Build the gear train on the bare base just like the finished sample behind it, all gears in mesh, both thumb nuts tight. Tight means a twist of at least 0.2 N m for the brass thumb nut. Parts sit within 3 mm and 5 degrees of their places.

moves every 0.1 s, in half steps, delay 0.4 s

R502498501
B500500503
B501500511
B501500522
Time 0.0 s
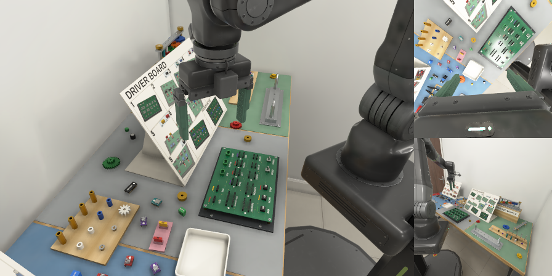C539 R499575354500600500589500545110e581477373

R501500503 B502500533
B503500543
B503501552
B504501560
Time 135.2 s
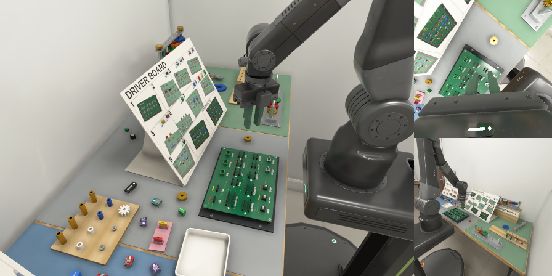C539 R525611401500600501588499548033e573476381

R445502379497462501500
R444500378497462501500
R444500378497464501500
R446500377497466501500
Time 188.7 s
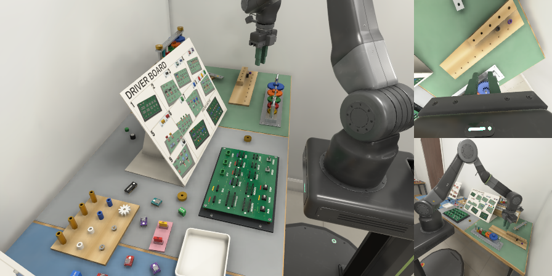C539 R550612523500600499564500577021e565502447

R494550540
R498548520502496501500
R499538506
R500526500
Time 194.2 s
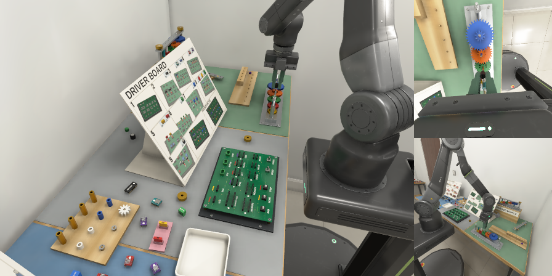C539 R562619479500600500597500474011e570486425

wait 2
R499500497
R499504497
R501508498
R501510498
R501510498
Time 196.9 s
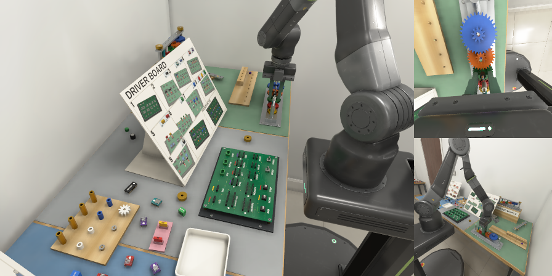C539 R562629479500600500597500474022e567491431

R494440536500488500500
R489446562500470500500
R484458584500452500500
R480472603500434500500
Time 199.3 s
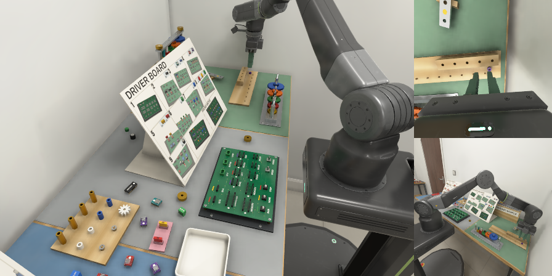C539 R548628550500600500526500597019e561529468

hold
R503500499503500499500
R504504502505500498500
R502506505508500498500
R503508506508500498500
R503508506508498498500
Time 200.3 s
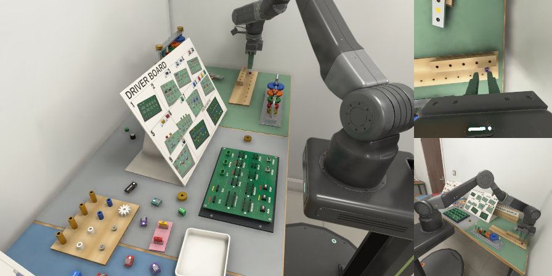C539 R548631552502600506526494596019e560528468

R503508504
R504508502
R504510502
R503510499
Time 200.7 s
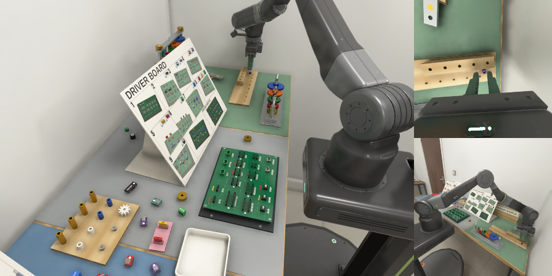C539 R548633553503599512525488596019e560528467

R501510498
R501508498
R500508500
R502508501
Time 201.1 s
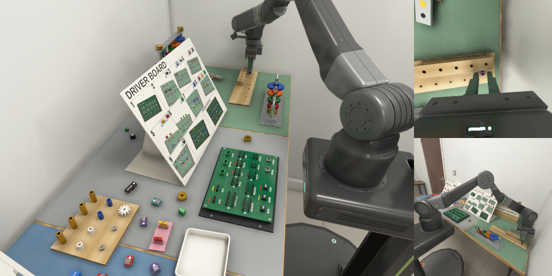C539 R549635554503599513525486596019e559530468

R503508499
R503506499
R501504498
hold
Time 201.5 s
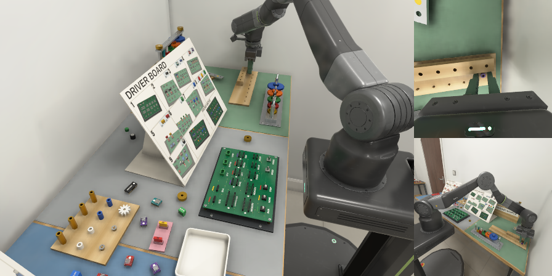C539 R549638555504599513525486596019e559531469

hold
hold
hold
hold
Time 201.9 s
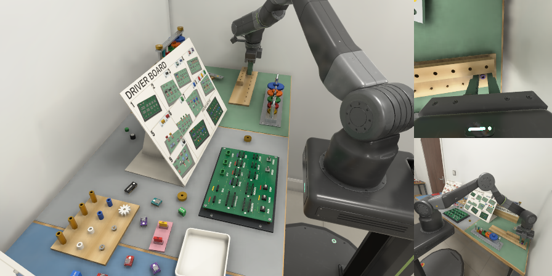C539 R549639555503599513525486596019e559532469

R501498498500500500481
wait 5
R502492496
R501476494
R499450490
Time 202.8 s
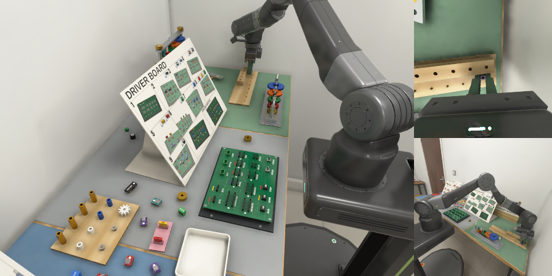C539 R549639555504599513525486596010e559532469

R496422482
R498408467
R503412449495502502500
R511428431489514503500
R520448409485542507500
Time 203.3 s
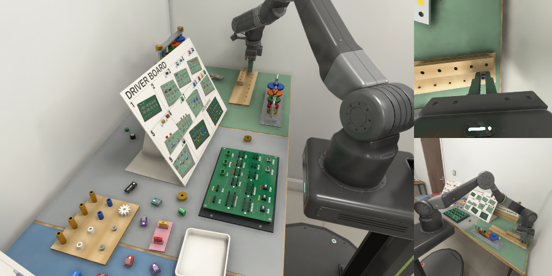C539 R548632554503599513525486596010e560525465

R524464394484568509500
R528480395487584507500
R530494400492590502500
R528500406495592502500
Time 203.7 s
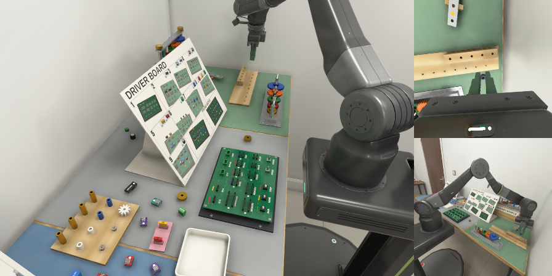C539 R549615542502600509533491594010e563510455

R528498408497592501500
R528498406500592500500
R528502406500586500500
R526506414500572500500
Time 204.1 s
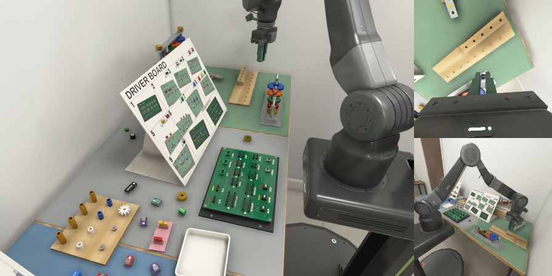C539 R555612520500600500582500557010e568498443

R522514426498554499500
R517522443498532499500
R511526463500516500500
R504526480
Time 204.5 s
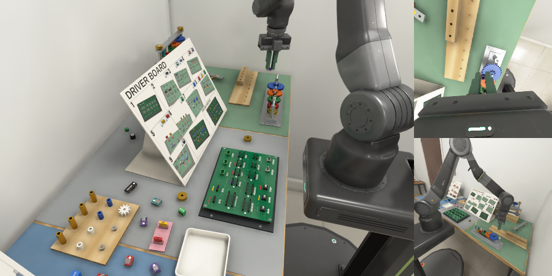C539 R561612500500600500600500495010e572490432

R501522489
R500514496
R501506498
R501502498
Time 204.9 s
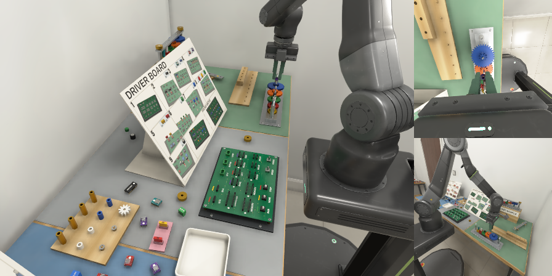C539 R565617490500600500597500474010e572489430

hold
hold
hold
hold
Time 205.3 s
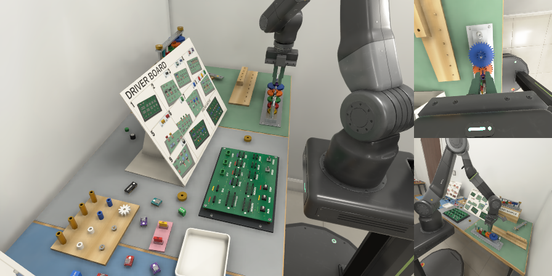C539 R565620490500600500597500474010e571489431

hold
R500500500
R500502500
R500506500
R501510498
R501512498
R501510498
R499510497
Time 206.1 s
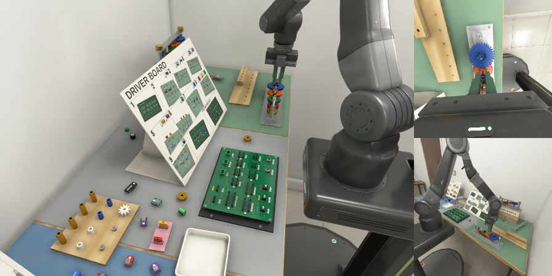C539 R565621490500600500597500474010e571490432

R499510497
R501510498
R501510498
R501510498
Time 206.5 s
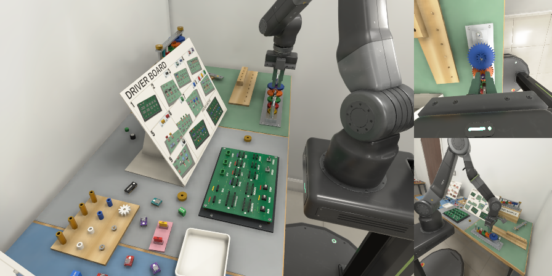C539 R565623490500600500597500474010e570491434

R499508497
hold
hold
R501498498
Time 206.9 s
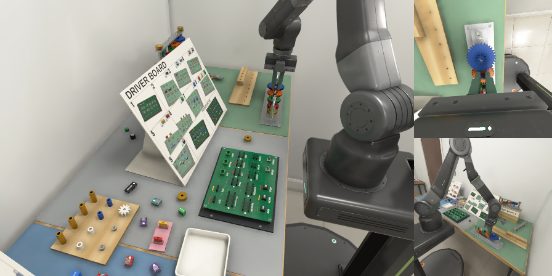C539 R565626490500600500597500474010e570492435

hold
hold
hold
R499500497500500500512
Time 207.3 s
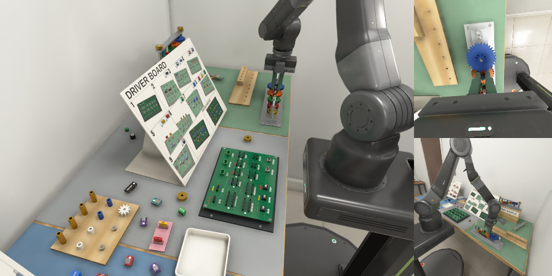C539 R565626490500600500597500474010e570492436

hold
hold
hold
R500498500
R499486502
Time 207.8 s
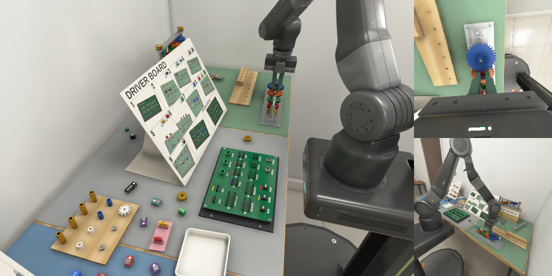C539 R565626490500600500597500474010e570492436

R496470503
R487456511500496500500
R472446526500492500500
R450448546502480501500
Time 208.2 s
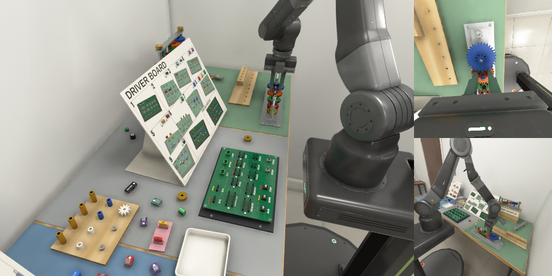C539 R564626490500600500597500474022e570492436

R430458562503468499500
R418474576503456499500
R411486584504448500512
R408496584506442501500
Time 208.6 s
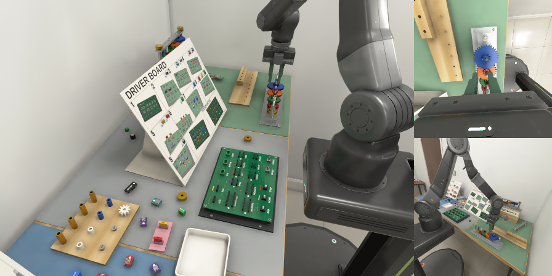C539 R560616494500600500598500479022e569490432

R407498583506440501500
R408498584505438503500
R407498586505438503500
R408500584505440503500
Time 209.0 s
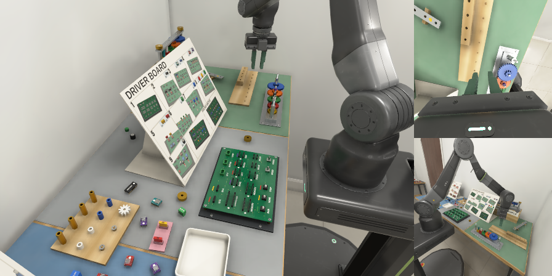C539 R542611511500600503599500513022e560498440

R409504583504446505500
R417512573504454505500
R429520564504464505500
R449530547503474504500
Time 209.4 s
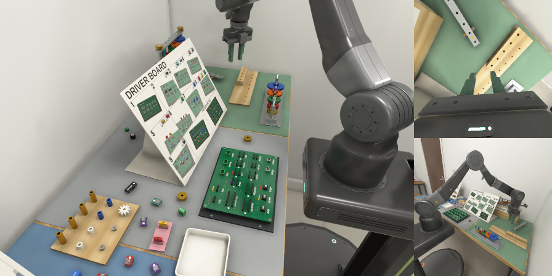C539 R521611530497600505583500556034e550513451

R467538532501484503500
R482538515502492501500
R493530505
R500518500
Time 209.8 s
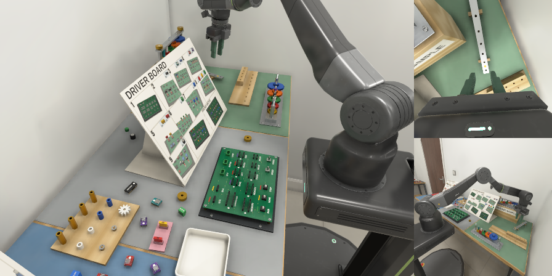C539 R504615545493600505561500579034e541532460

R501512498
R501506498
hold
hold
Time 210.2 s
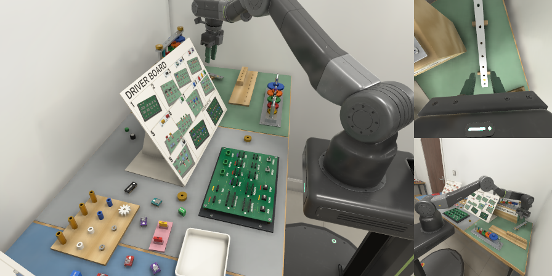C539 R501622549492600505556500583034e539539463

hold
hold
R501498498
R498502499501500503500
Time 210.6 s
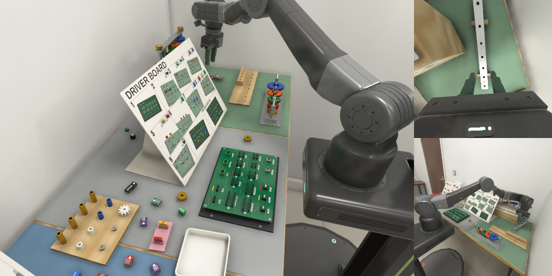C539 R501624549492600506557500583034e539539463

R497506501503500504500
R496508503504500505500
R496508503504500505500
R496506503504500505500
R497508501503500506500
R496508500503500506500
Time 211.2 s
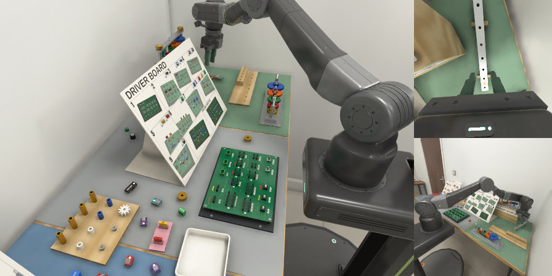C539 R500626550490599507556500583034e539539463

R496508500503500506500
R495506502505500507500
R496506503505500507500
R497508501505500507500
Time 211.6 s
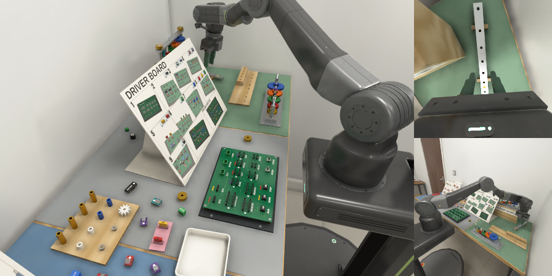C539 R499627550486599509556500583034e540539463

R497510501505502507500
R499508502505502507500
R499508502505500507500
R497508501505500507500
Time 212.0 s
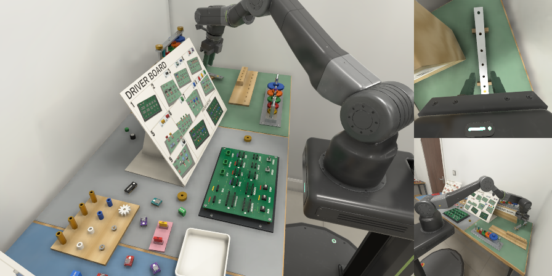C539 R497630551481597513556500583034e540538463

R498508499506500506500
R498508499506500506500
R498508499504500505500
R498508499503500504500
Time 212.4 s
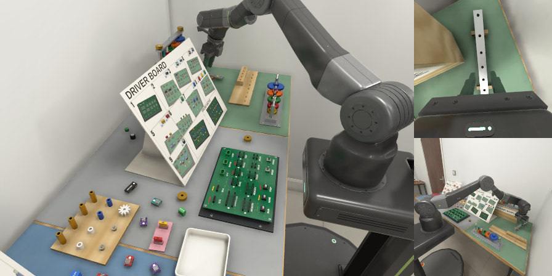C539 R497632552476596516557500582034e541537463

R498508499503500504500
R501508498503500504500
R502510496
R501508498
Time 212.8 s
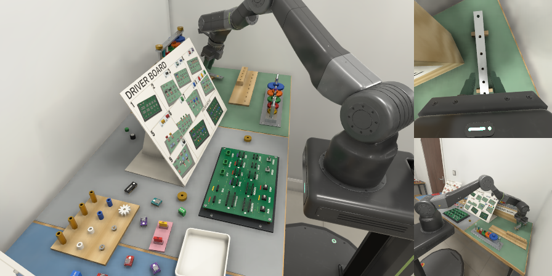C539 R496635552473594519557500582034e541537463

R501508498
R501508498
R502510496
R501506498
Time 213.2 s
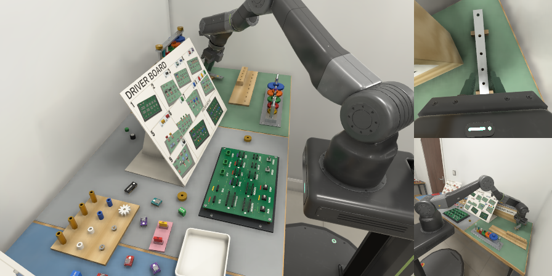C539 R496637552471594520557500582034e542537463

R501502498
hold
hold
hold
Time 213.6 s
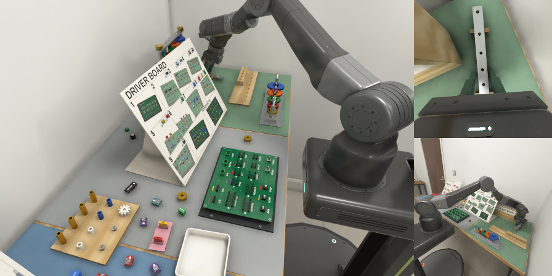C539 R496639552471594520557500582034e541539464

hold
R501498498500500500466
hold
hold
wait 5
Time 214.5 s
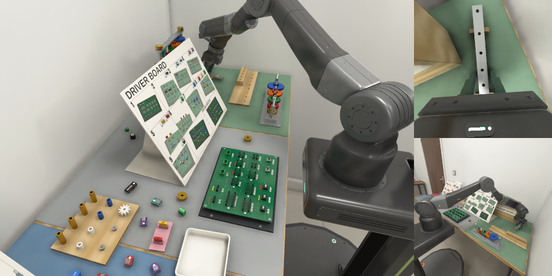C539 R496640552471594520557500582021e541539464

R502486496
R502468496
R502442496
R502416496
R508406490500502500500
R520414477500504500500
